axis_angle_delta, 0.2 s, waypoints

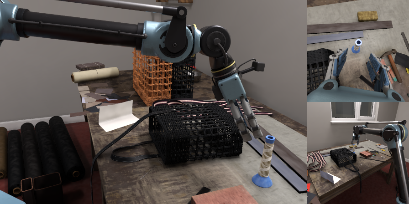R 1053 417 178, 45 13 -88, 28 -96 0, 70. Camera 1115 -279 496, -42 83 -36, 89 45 1

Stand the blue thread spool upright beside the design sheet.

position: 3.0 1.2 -3.5
